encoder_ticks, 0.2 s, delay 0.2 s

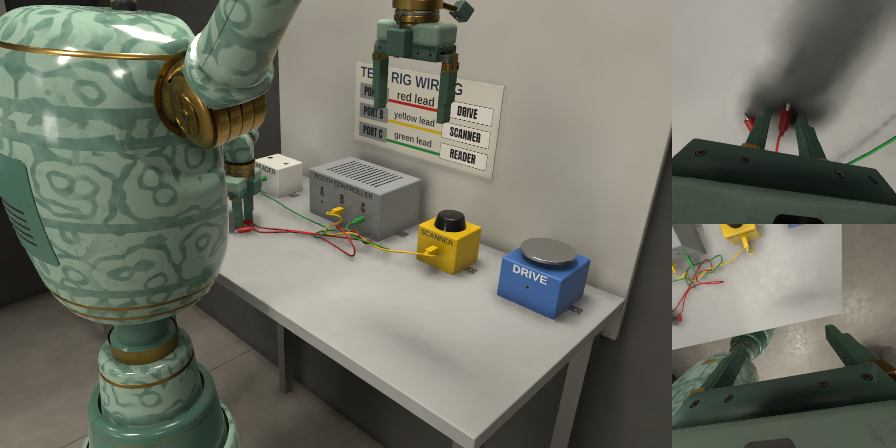R joints 15 137 0 123 164 -91 49, 307 -361 391, 0 0 -100, 0 -100 0, 110. L joints 87 38 -120 115 -133 73 -3, 357 169 13, 0 0 -100, 92 39 0, 34. Torso joints 386. Base. Camera -356 -888 584, 63 65 -42, 72 -69 1
2224,3611,2051,3450,3912,1015,2610,110,3034,2484,687,3360,534,2883,2014,34,386,0,0,2048

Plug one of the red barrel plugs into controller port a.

2224,3611,2051,3450,3912,1015,2610,110,3035,2484,688,3360,536,2884,2013,0,386,0,0,2048
